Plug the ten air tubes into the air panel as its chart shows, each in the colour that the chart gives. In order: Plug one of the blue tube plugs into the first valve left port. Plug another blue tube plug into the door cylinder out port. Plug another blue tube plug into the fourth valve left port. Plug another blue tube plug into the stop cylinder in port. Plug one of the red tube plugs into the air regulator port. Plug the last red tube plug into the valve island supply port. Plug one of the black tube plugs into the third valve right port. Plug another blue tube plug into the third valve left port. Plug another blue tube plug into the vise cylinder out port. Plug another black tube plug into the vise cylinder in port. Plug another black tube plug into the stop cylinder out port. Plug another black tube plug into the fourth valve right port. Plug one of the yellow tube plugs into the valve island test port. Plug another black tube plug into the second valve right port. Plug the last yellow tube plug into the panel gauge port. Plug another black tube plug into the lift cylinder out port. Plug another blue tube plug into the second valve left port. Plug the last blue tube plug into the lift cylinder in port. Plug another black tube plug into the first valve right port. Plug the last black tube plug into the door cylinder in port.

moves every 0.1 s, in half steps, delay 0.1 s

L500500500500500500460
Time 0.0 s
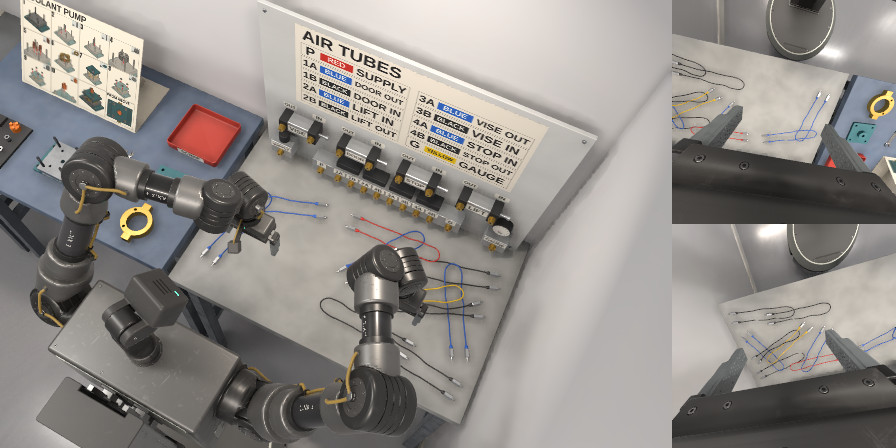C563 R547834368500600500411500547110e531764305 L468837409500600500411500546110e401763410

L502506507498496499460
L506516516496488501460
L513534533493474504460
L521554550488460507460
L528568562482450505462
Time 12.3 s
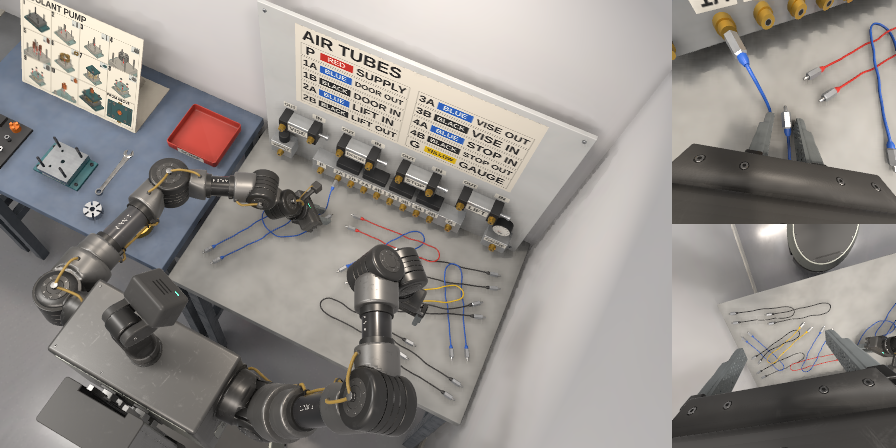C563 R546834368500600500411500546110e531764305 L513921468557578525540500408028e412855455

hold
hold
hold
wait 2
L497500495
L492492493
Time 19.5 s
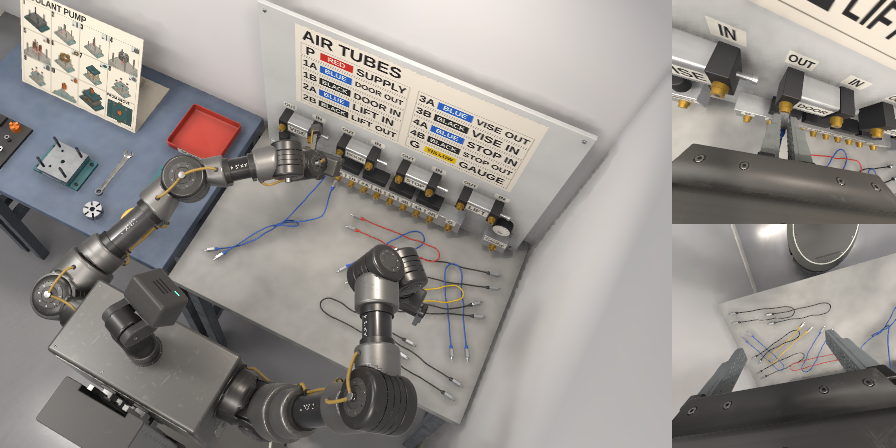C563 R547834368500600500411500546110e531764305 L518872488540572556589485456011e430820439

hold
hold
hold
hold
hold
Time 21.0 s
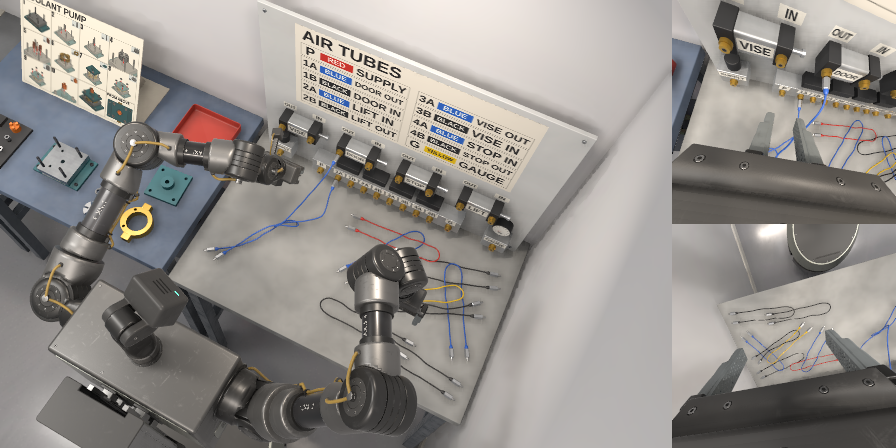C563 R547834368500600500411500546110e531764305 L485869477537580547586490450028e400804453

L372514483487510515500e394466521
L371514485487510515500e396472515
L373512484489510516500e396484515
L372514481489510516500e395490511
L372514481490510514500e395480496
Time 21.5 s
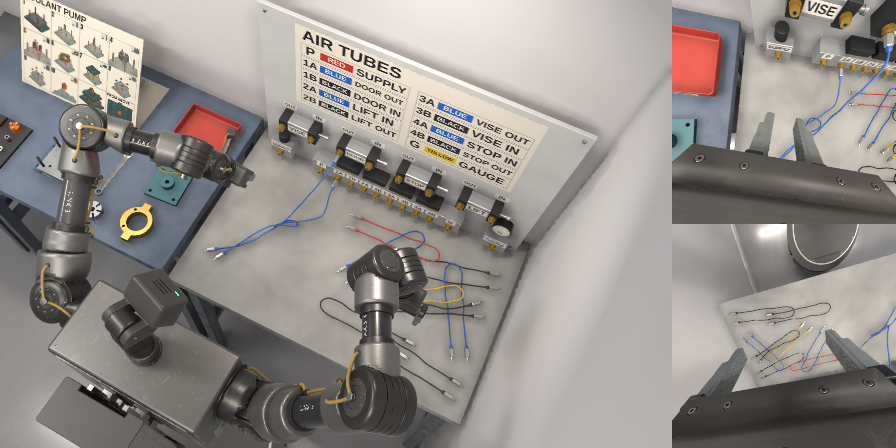C563 R547834368500600500411500546110e531764305 L452872472531588537582495443028e373799458

L370516481489510516500e392484491
L377516479490508514500e400498494
L385516481490508514500e408508494
L412514487493506510500
L443510489495504509500
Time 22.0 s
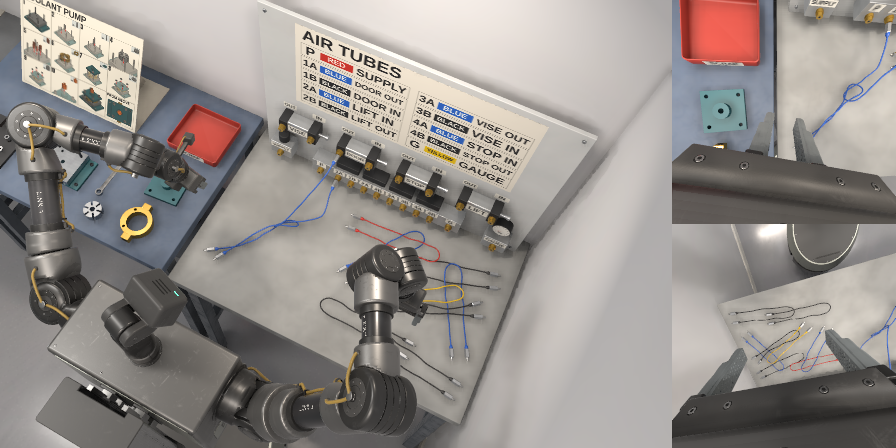C563 R546834368500600500411500546110e531764305 L423876468524593528578499437028e347798456

L473506494
hold
hold
hold
B500500501
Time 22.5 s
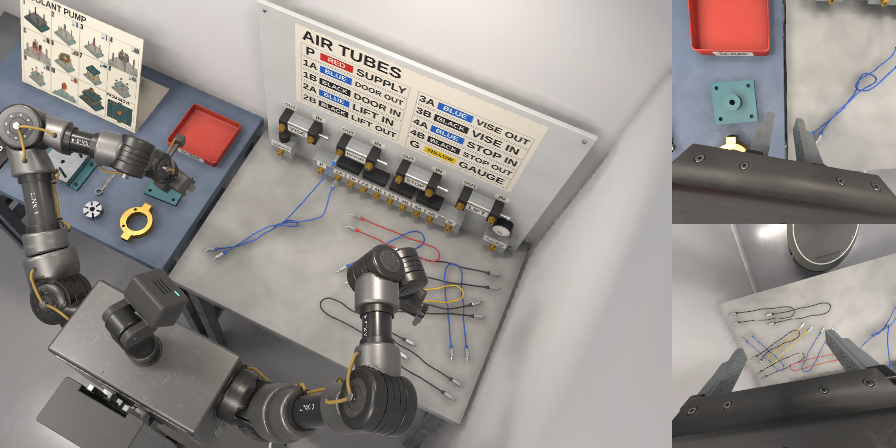C563 R547834368500600500411500546110e531764305 L419877467522594527577500437028e345799456

B500500510
B500500525
R498500501 L496500501 B500500543
R494498505 B500500556
B500500564
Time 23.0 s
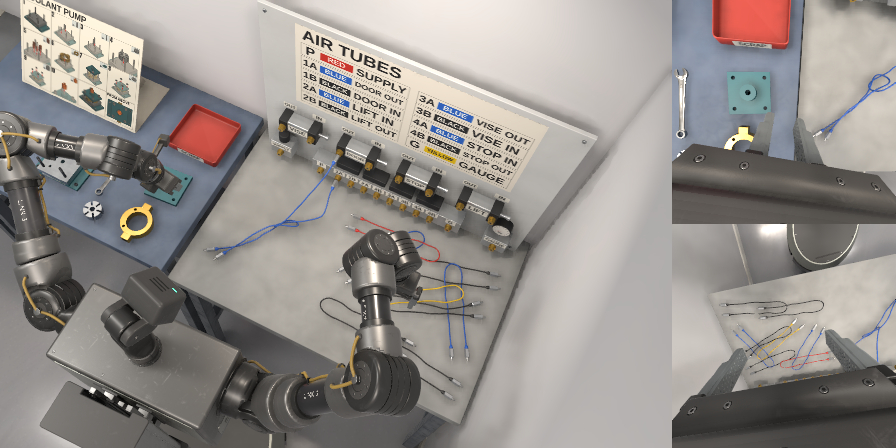C563 R541834383500600500407500536110e533764318 L403877467518594529584501446028e331799447

B500500565
B500500562
L501498498 B500500551
B500500538
R502500499 B500500520
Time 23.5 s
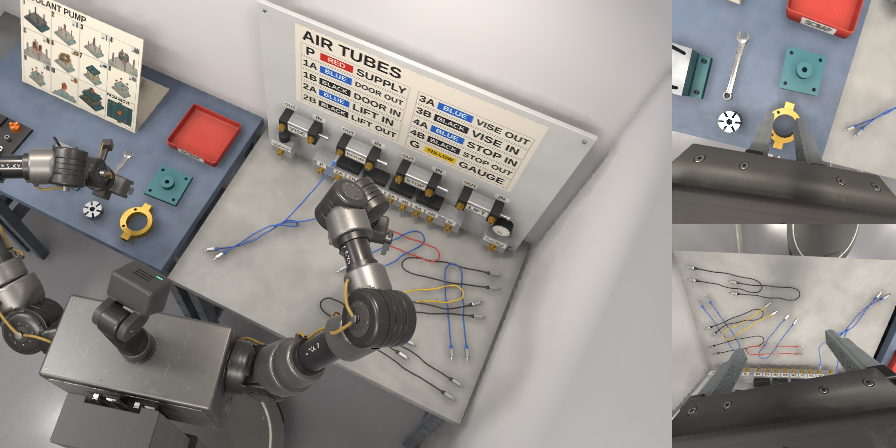C563 R527834408500600500401500516110e532764343 L375877462512594532593500464028e308799427

L504500501
R505500497
L504498499
hold
hold
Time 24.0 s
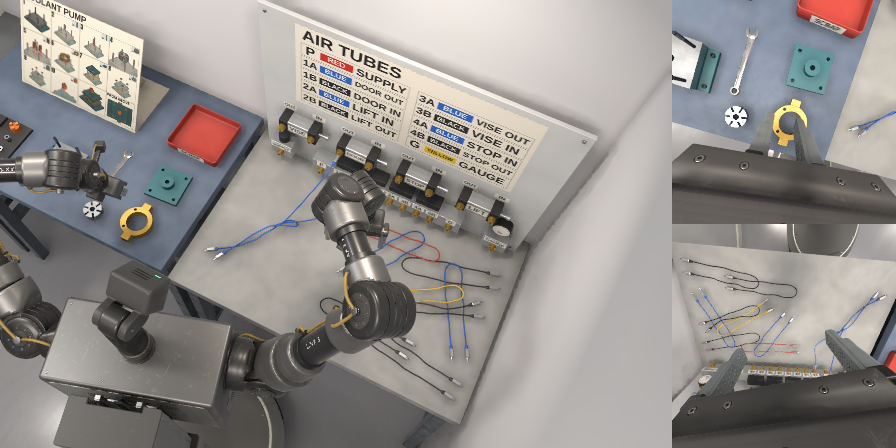C563 R527834409500600500401500515110e532764344 L374876461512594533594500465028e308798426

R498500499
hold
hold
hold
hold
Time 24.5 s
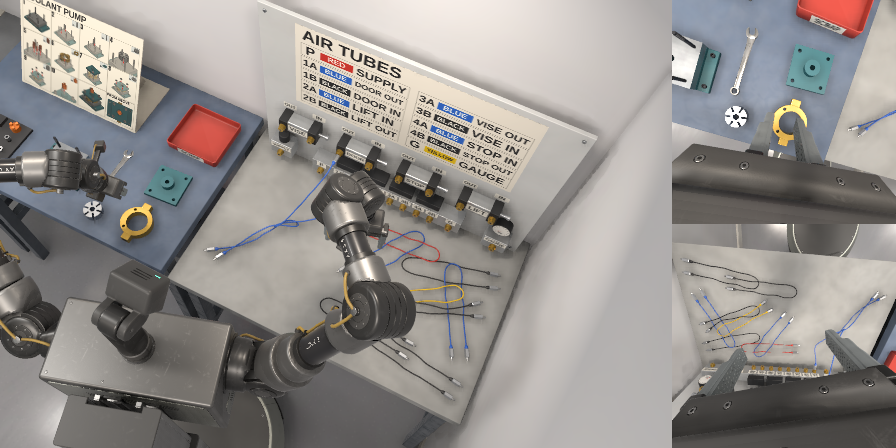C563 R527834409500600500401500515110e532764343 L374876461512594533594500465028e308798427

B500500502
B500500513
B500500531
R498500501 L496500499 B500500545
B500500550
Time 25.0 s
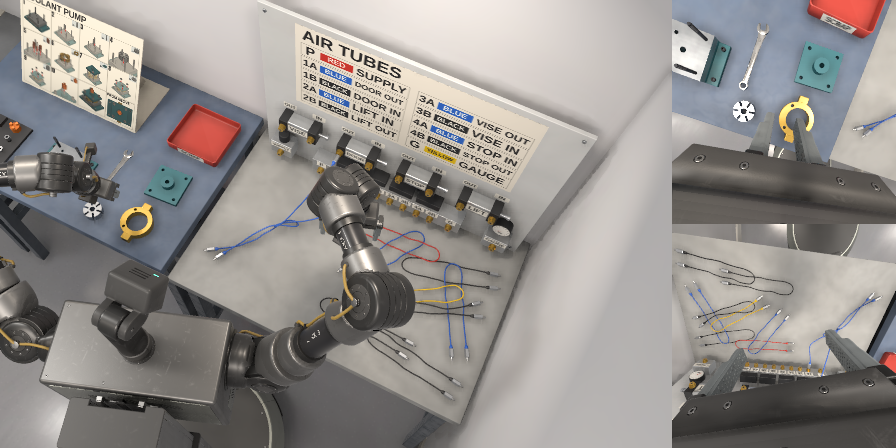C563 R521834417500600500400500508110e531764353 L364876458509594533596501472028e301798418

R495498503 B500500542
B500500525
R505500497
R507502496 L508498500
hold
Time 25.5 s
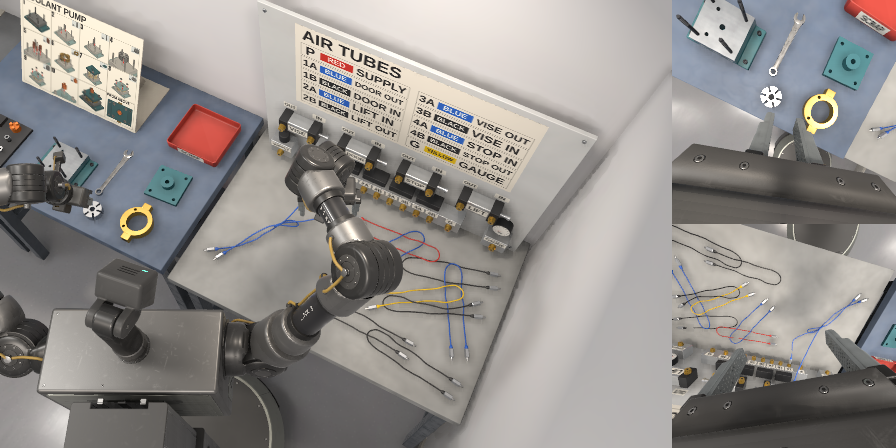C563 R513834425500600500400500500110e528764362 L354876453507594534598500480028e293799408

hold
hold
hold
R504500499
R511500497501498502500
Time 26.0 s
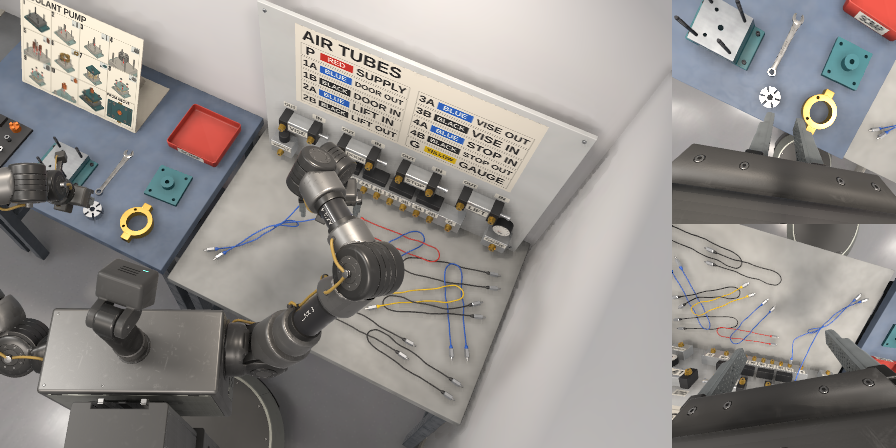C563 R513834425500600500400500500110e529764362 L354876453507594534598500480028e294798409

R517500492503496503500
R524500488505496506500
R531502486508494509500
R538502484510492509500e536520456
R544508479512488510500e537524451
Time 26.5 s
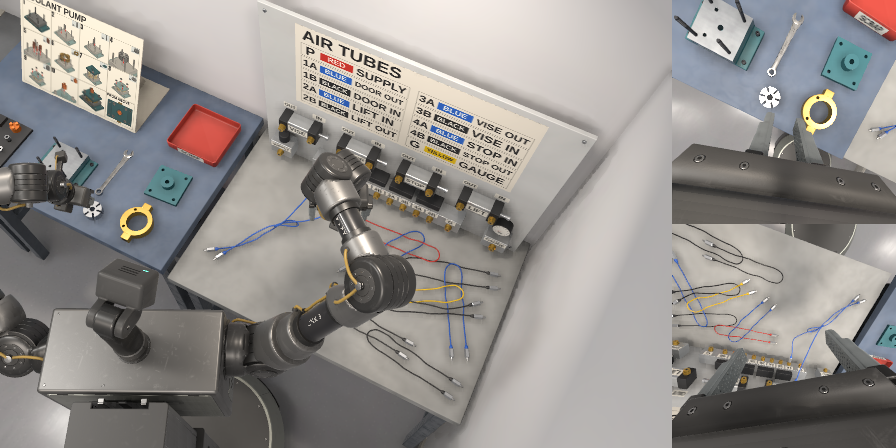C563 R520834423494600505400494494110e536768355 L354876453507594534598500480028e294798409

R547512476513486512500e547534447
R547518476514482515500e556546445
R547526476516480515500e558554446
R544534479518476516500e559564447
R537542482520472516500e560576451
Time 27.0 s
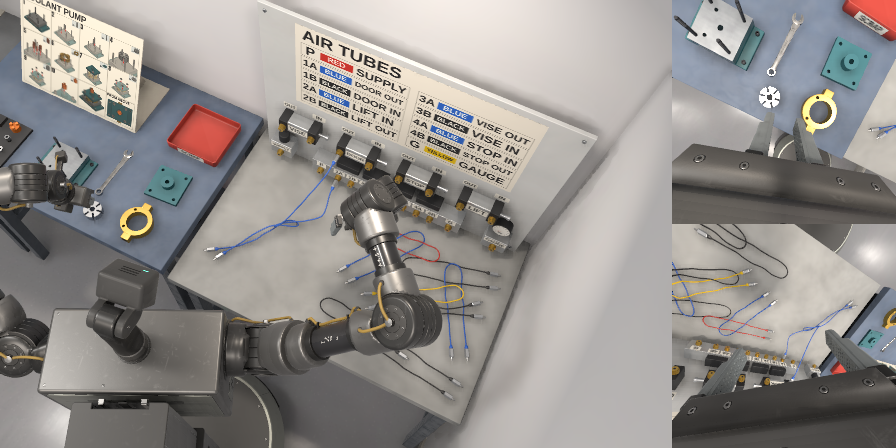C563 R532840417479596517404483476110e550781340 L354876453507594534598500480028e294798409

R527550485522468517500e560586457
R515556492524464517500e558594465
R502562501526460518500
R487564509530456517500
R472564519533452516500e548612506
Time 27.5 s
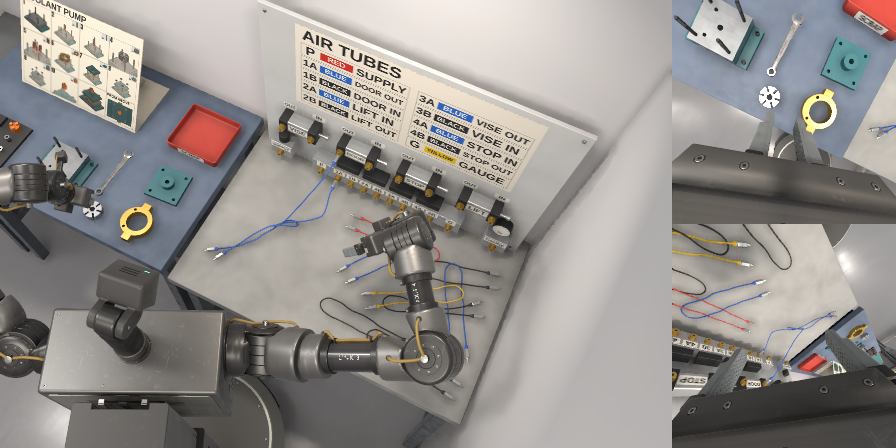C563 R534855415456585527422478441110e565806332 L354876453507594534598500480028e294799409

R454562528536448513500e543614525
R437556536538444511500e533608543
R421550542541440510500e524600559
R410540544542440506500e518592574
R397528545544438505500e508580588
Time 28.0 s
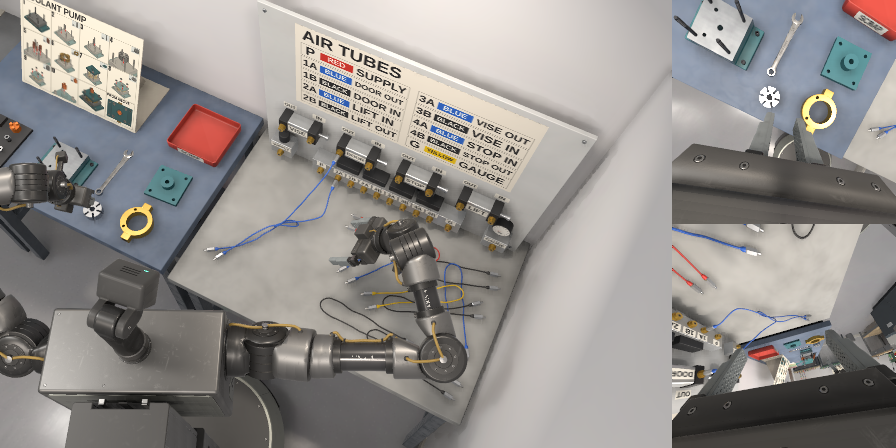C563 R517869425433570526464501407110e573834345 L354876453507594534598500480028e294798409

R390518543548434501500e500566594
R385510537550434500500e491550602
R380500532551434498500e482528605
R383496522549436496500e475512605
R385490516550436492500e470492608
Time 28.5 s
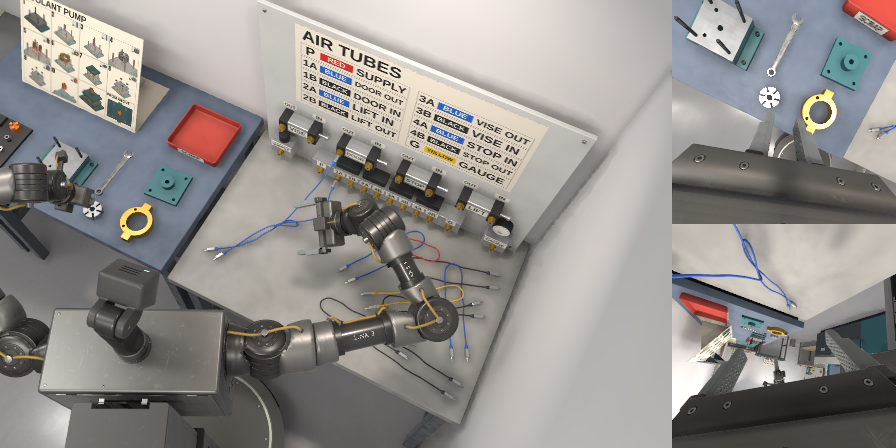C563 R487871434423562511522543412110e570845372 L354876453506594534598500480028e294798409

R393490508549438489500e464480602
R401490502548440487500e459468596
R409490496545442488500e456458585
R421492492543446488500e452448571
R434494489540450485500e452444563
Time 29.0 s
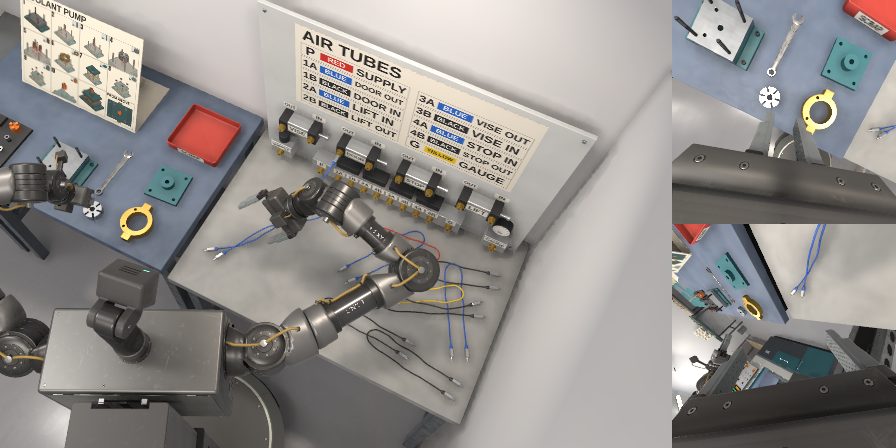C563 R462869435428569497565565461110e559836396 L354877453506594534598500480028e294798409

R443494489536454483500e452440557
R451498490534456485500e453440547
R461500491529462486500e456442535
R471500492527466485500e461446528
R479500492522470488500e465452519
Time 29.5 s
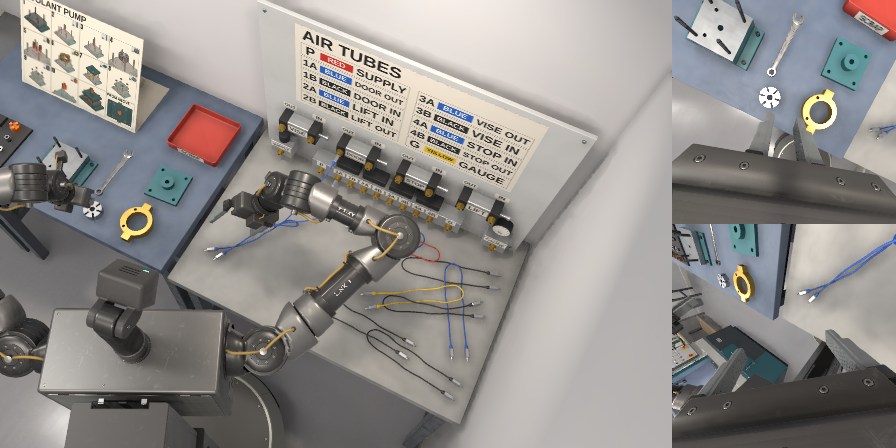C563 R450869432441580494580559508110e548821408 L354876453506594534598500480028e294798409

R483502495518474489500e468456516
R488502497515482490500e474466511
R492500498510486493500e481474507
R495500496507490496500e489482503
hold
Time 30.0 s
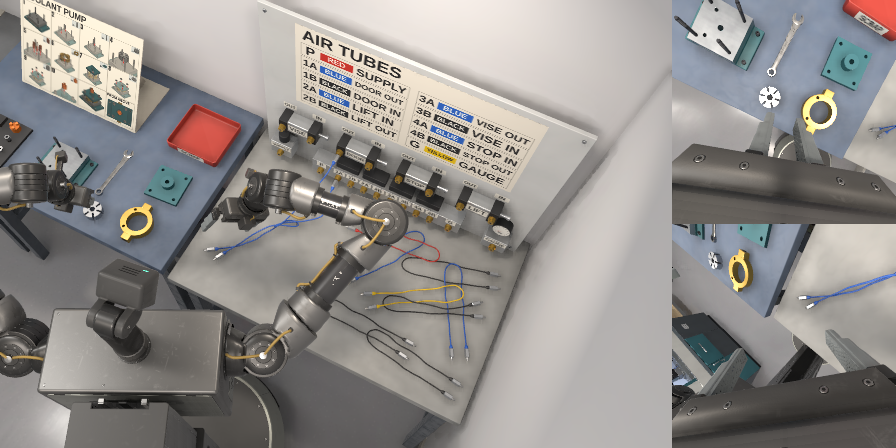C563 R447869431448585495581551529110e542812411 L354876453507594534598500480028e294798409

hold
R500500500501500498500
hold
R500498500500500500500
B500500498
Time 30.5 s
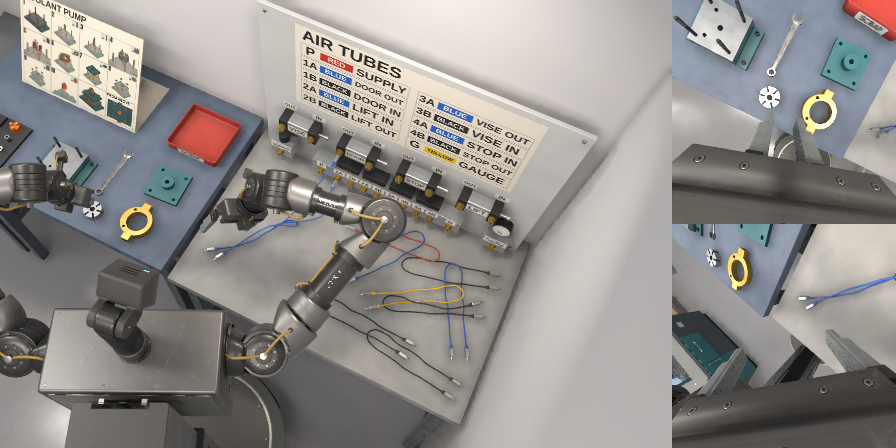C563 R447869431449586495582550529110e541812411 L354876453507594534598500480028e294798409

B500500488
B500500472
L504500501 B500500455
R506500500 B500500443
L506498500 B500500434
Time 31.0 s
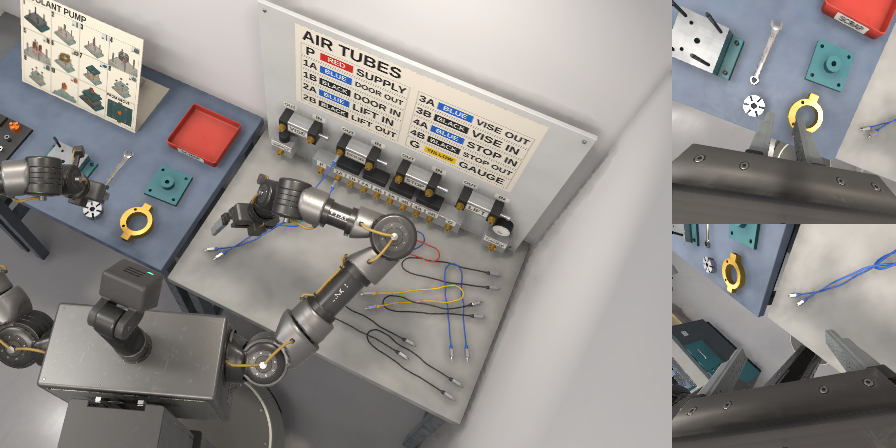C563 R459869427449586501584550519110e550812395 L369877460511594533595500469028e304798423

R502500499 B500500431
B500500431
B500500436
B500500444
B500500458
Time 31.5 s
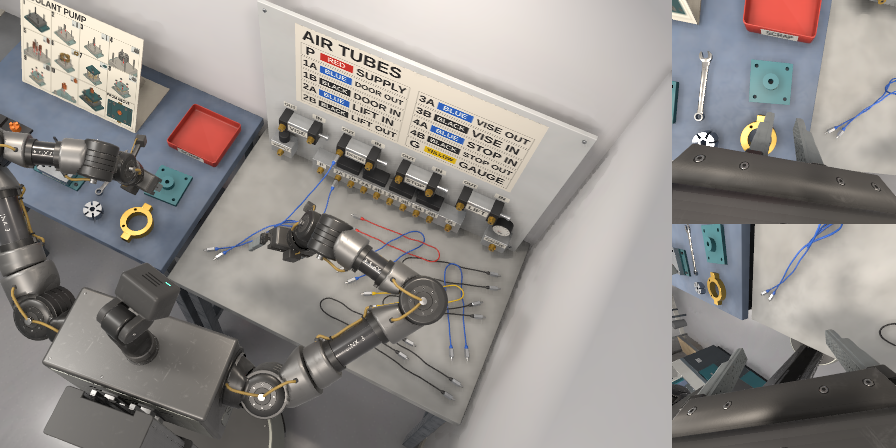C563 R482869413450586514586550499110e562812360 L402876467518594529585500447028e330798446

B500500473
R496500501 L496500501
L494500500
hold
hold
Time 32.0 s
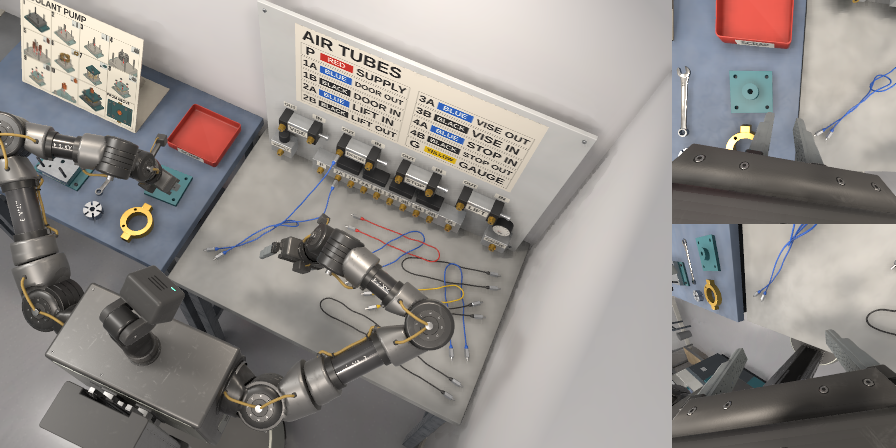C563 R485869410451586516586550495110e564812353 L408876467519594529582500443028e336798450

hold
R504502499500498500460
R513506506503494497460
R523514513506486495460
R537528517509474490460
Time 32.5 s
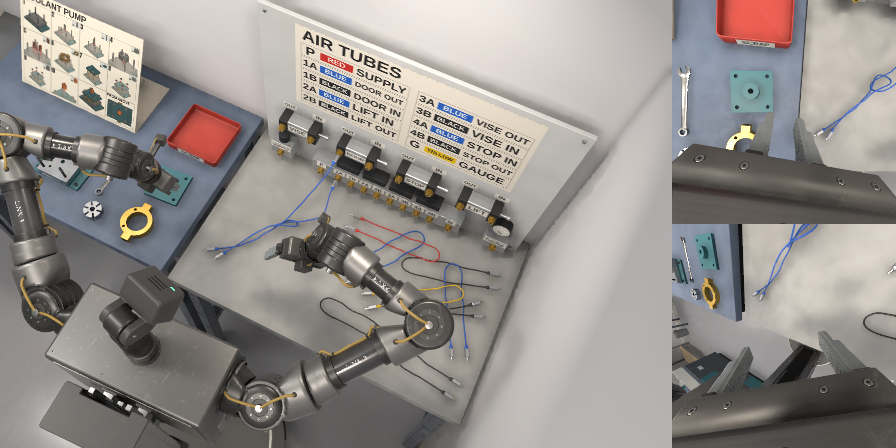C563 R488870411452586515587549500077e564813353 L408876467520594529582500443028e335798450

R546540520514462487460
R550544521518454489465
R552546522520452489500
R554548522522452490500
R556550523524450490500
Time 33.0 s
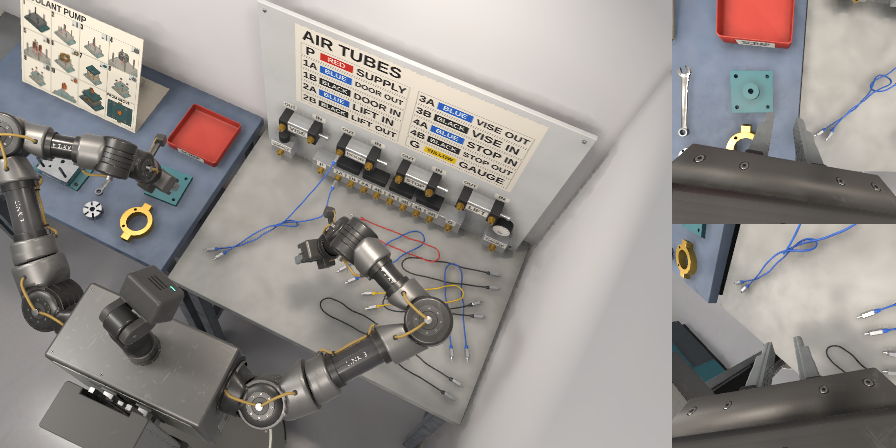C563 R500882417455589511583537541028e564817355 L408876467519594529582500443028e335798450

R555548520524450495500e504516499
R555548520524450497500
R553548520525450499500
R553550520525448501500
R553548520524448505500
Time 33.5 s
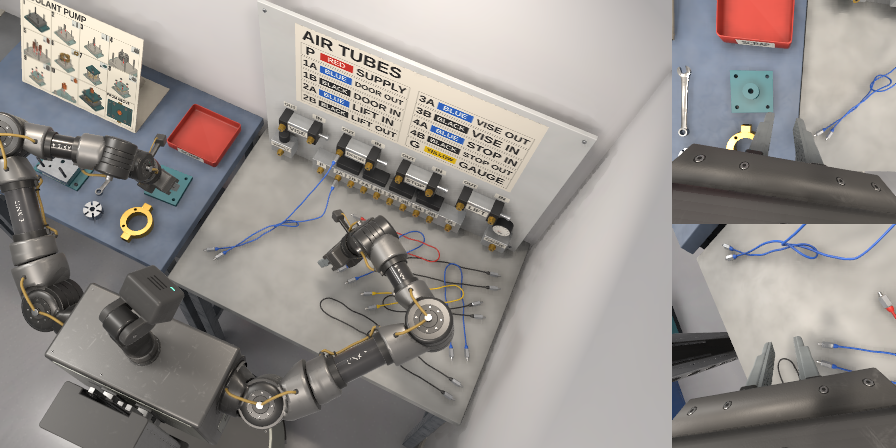C563 R515895422453588509555522580028e566823356 L408876467519594529582500443028e335798450

R553548520525448507500
R553548520524448509500
R553548520522446511500
R551546519519446514500
R547544518517450513500
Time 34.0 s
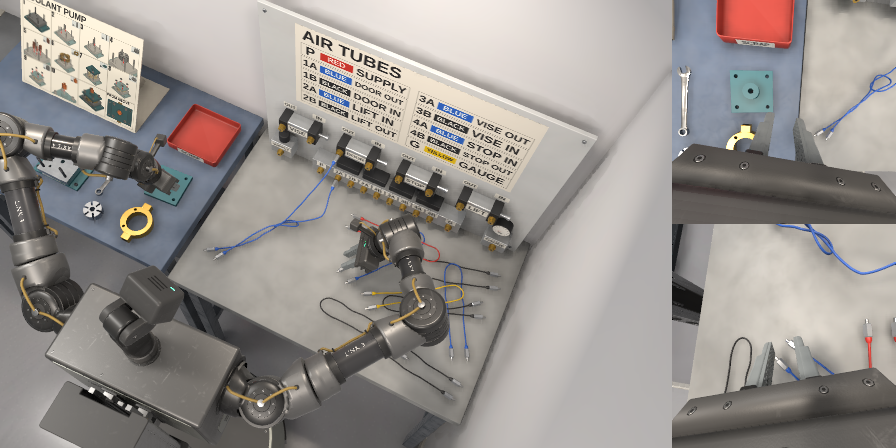C563 R529907427442581500510507599028e562828365 L408876467519594529582500443028e335798450

R536532513514462510500
R525520507508476507500
R513508504505488504500
hold
hold
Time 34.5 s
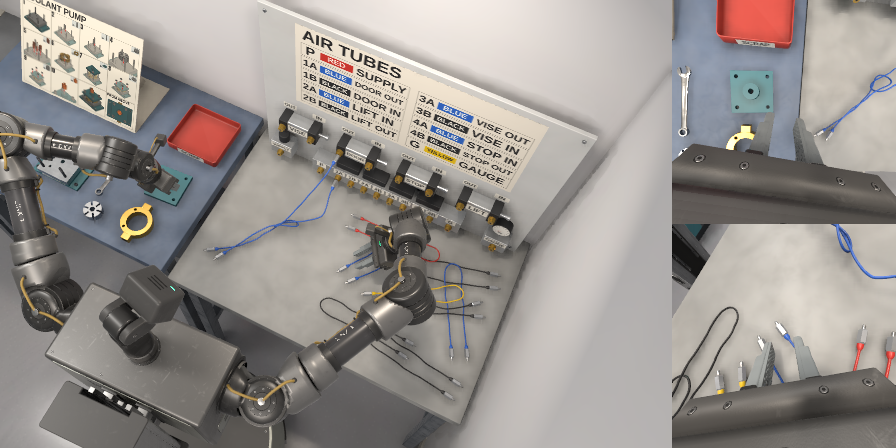C563 R534912429437578494489499599028e557830374 L408876467519594529582500443028e336798450

hold
R490506497498496499500
R481512494498490499500
R467524492500484500500
R459532492500482500500
R463534491500484500500
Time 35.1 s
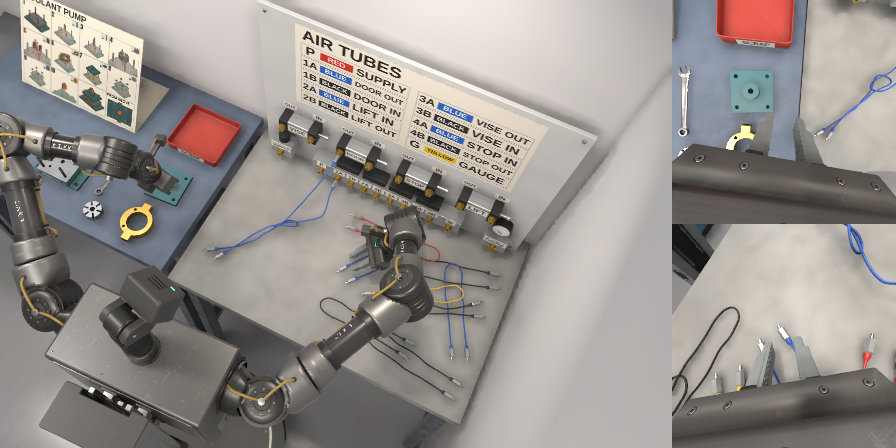C563 R529916428438578488481500598028e555831377 L408876467519594529582500443028e335798450

R473530494500488500500
R487524496500494500500
R496516499
R500506500
R500502500500500500472
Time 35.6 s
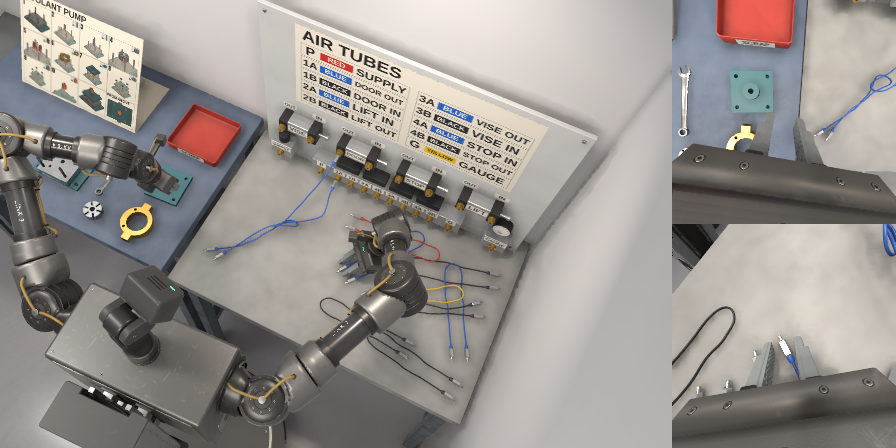C563 R525922427439578483474500597028e553834380 L408876467519594529582500443028e335798450

hold
hold
hold
R501498498
R502490501
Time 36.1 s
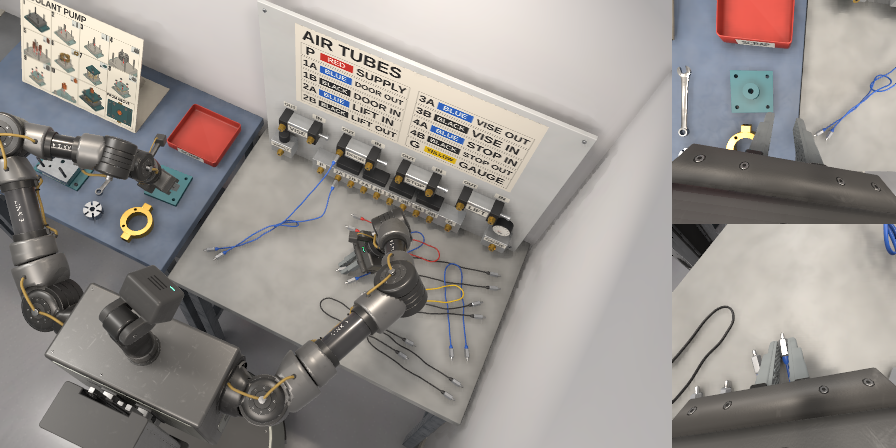C563 R525922427439578483474500597012e553834380 L408876467519594529582500443028e335798450

R504474501
R510446503500504500500
R520418502499510502500
R534396504501522504500
R548384506501532504500
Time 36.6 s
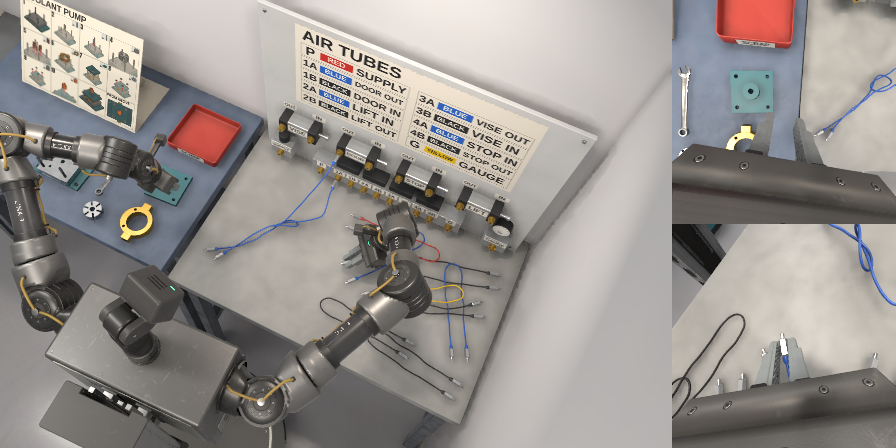C563 R529906428437577489482500598012e556825374 L408876467520594529582500443028e335798450

R560378507503540505500
R566378509502546507500
R566380509502548507500
R566376511503550505500
R560376509505550506500
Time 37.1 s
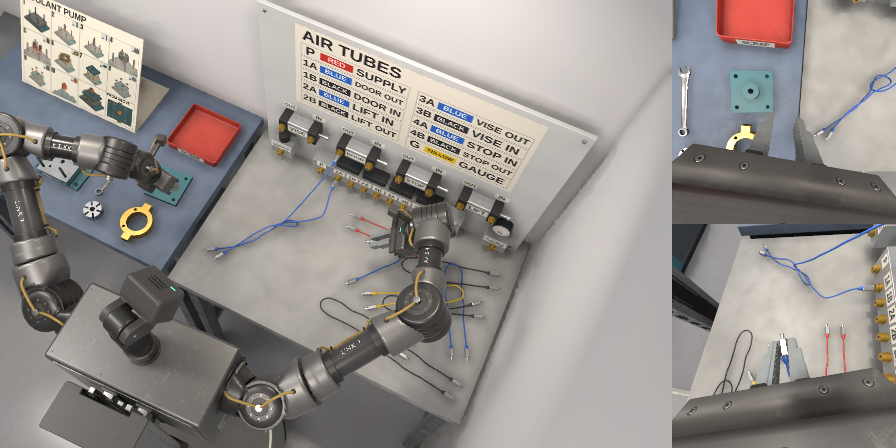C563 R546874430435574517523498597012e563813356 L408876467519594529582500443028e335798450

R555378506505550506500
R547374503505552504500
R537368502507552504500
R525366501507554504500
R516366501508554502500
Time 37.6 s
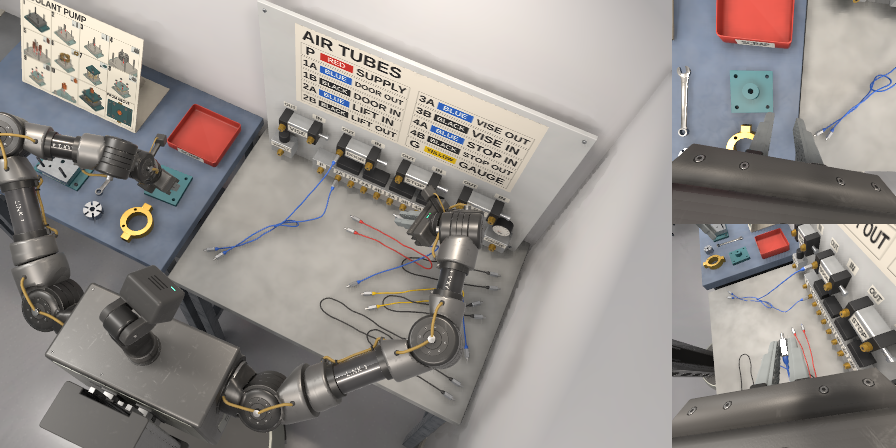C563 R557840431448569550565495575012e566806338 L408876467519594529582500443028e335798450

R513362500508554502500
R513360500506556502500
R515360498506556500500e470436468
R515360500507556498500e456422473
R516368503507552498500e446418484
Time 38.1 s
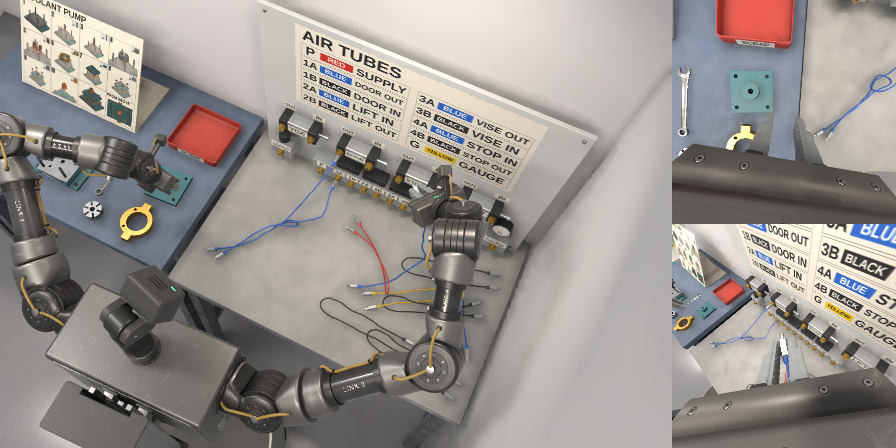C563 R562804430479565573594492534012e560792329 L408876467519594529582500443028e336798450

R517380505507548498500
R515410506505538497500
R509444505502526499500
R506474502502512499500
hold
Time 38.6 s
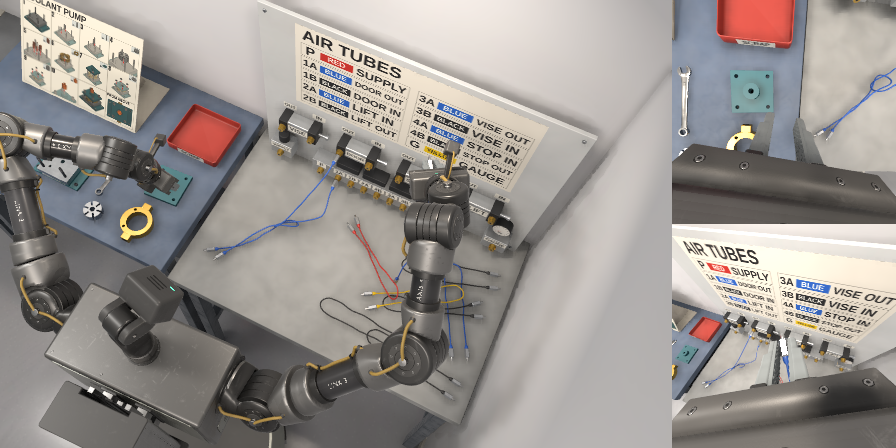C563 R564783431502562578599490505012e550779330 L408876467520594529582500443028e336798450

hold
R500500500
hold
hold
hold
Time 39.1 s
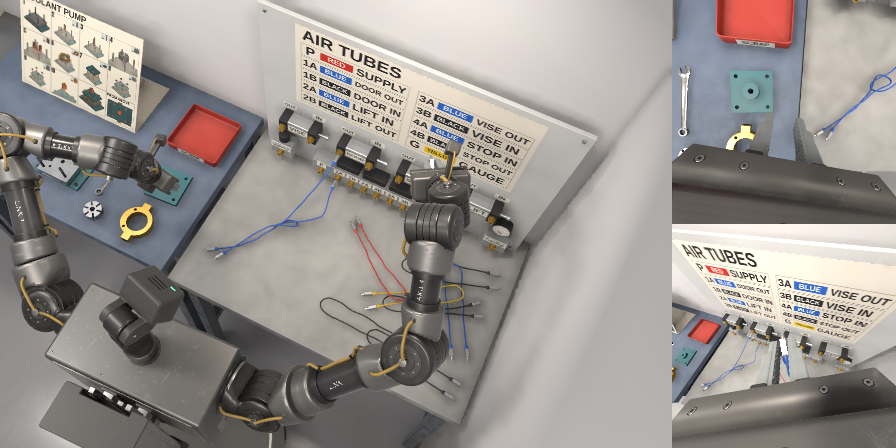C563 R564783431502562579599490505012e550779330 L408876467519594529582500443028e335798450

hold
R487502496499498502500
R468506495498494506500
R443508489499488510500
R422512483498484514500
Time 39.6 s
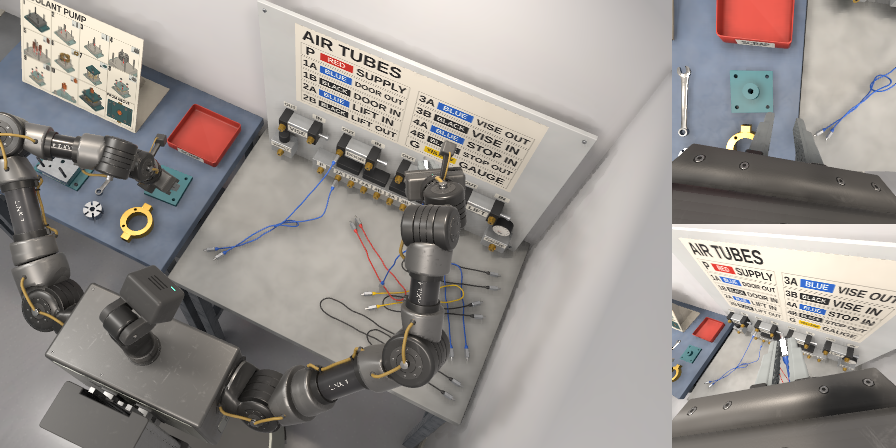C563 R558784430496562578599494510012e551781329 L408876467519594529582500443028e335798450

R398516478497478518500
R381518478496474522500
R377520480494474521500
R374522482494472521500
R368522480491472522500e515522506
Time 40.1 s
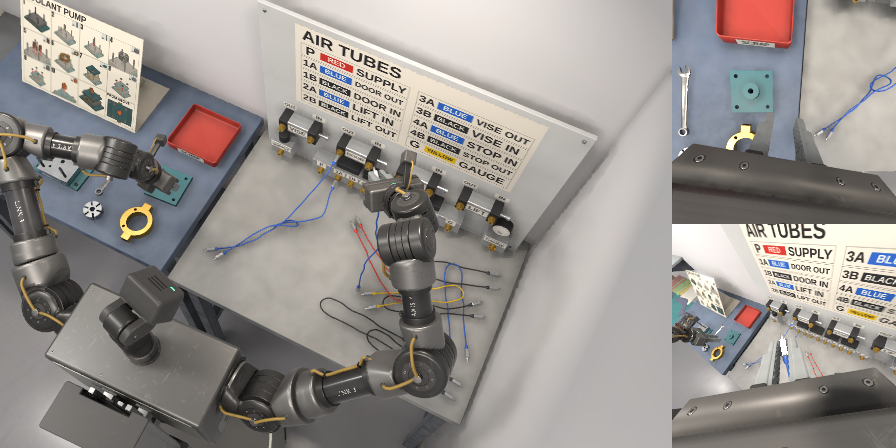C563 R529789425470562572595511530012e556787327 L408876467519594529582500443028e335798450

R373520477491472522500
R389526480492476519500
R416536488492484514500
R454552499493494510500
R490566507494502505500
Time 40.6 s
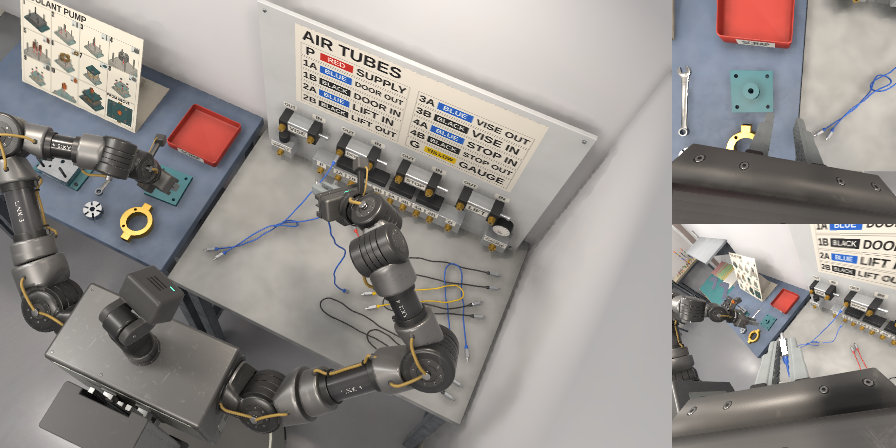C563 R504798422451561562586526543012e560793331 L408876467520594529582500443028e335798450

R524582517497512497500
R549590525498520493500
R562594529498524491500e519534491
R567594528496524491500e517532491
R565594527496524491500e515532498
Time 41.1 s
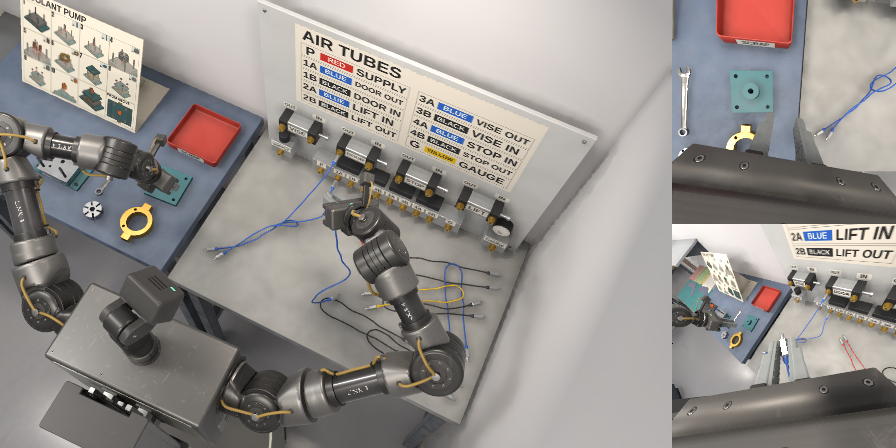C563 R516821428464565567593523527012e566802330 L408876467519594529582500443028e335798450

R564596529496524491500e515534504
R567596528496526491500e515534506
R567594526496526491500e512532508
R566594524495526490500e511532512
R566596524494526492500e510534515
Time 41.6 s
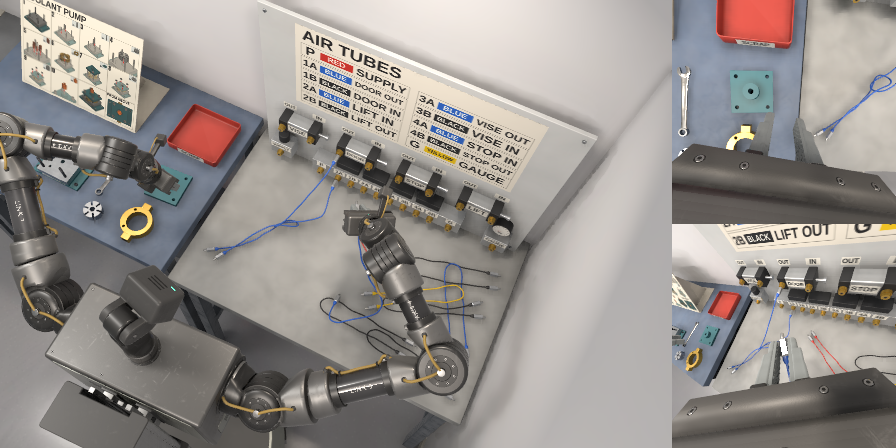C563 R532844434483569570598516508012e569809331 L408876467519594529582500443028e335798450

R567596526494526492500e507528519
R567596528494524492500
R563596527494524492500
R562598524494526492500
R562596524494526492500
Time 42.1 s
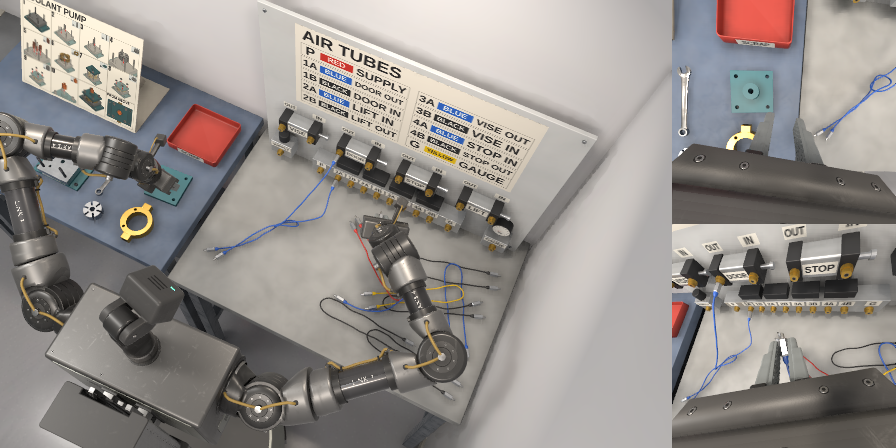C563 R550872442506574567598508482012e570820339 L408876467519594529582500443028e335798450

R563594527493526494500
R560592530493526494500
R559592532493524494500e491532554
R554588535493520494500e487528550
R548576535495516496500
